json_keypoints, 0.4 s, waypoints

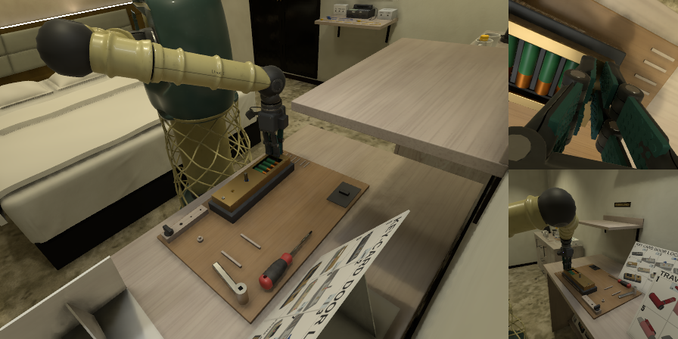R 586 92 84, 0 0 -100, -51 86 0, 8. Base. Camera 1304 -265 620, -74 29 -61, 42 90 -9
{"arm": {"points": [586.0, 91.9, 203.9, 593.5, 79.6, 83.9, 579.2, 103.5, 83.8]}, "base": [0.0, 0.0, 0.000]}

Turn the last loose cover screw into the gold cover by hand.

{"arm": {"points": [585.1, 103.3, 204.7, 582.4, 94.0, 84.6, 588.1, 113.5, 84.7]}, "base": [0.1, 0.0, 0.000]}
